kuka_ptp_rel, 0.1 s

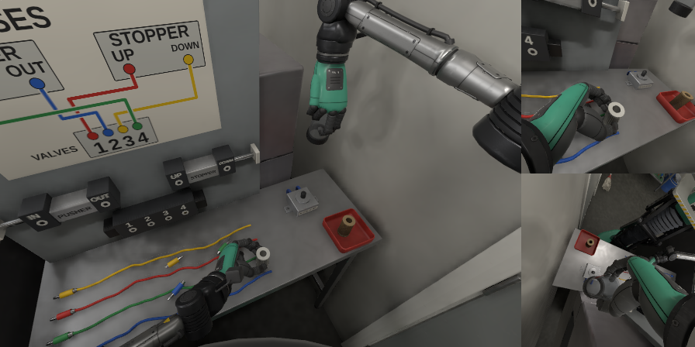R joints 85 26 -74 63 86 -108 -148, 561 -167 316, 45 6 -89, -89 -7 -45, 46, tips 16 17 124, 24 78 126, 7 76 125, -10 43 56, -22 42 51. L joints -4 35 -54 110 -33 -33 123, 337 -8 47, 23 -73 -64, -95 -30 0, 29, tips 15 -24 124, 23 -69 125, 6 -67 125, -10 -40 66, -22 -39 60. Torso joints 461. Base. Head -2 47. Camera 80 -3 640, 68 -2 -73, -3 -100 0

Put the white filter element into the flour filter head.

R: GRIP(30.9)
L: PTP_REL {A1 0.96, A2 0.54, A3 -0.33, A4 1.42, A5 2.03, A6 -1.13, A7 -1.33}
L: GRIP(11.6)
L: SET_thumb({thumb_x 0.5, thumb_y -2.1, thumb_z -0.6})
L: SET_index({index_x -0.2, index_y 1.7, index_z -0.5})
L: SET_middle({middle_x 0.0, middle_y 1.6, middle_z -0.6})
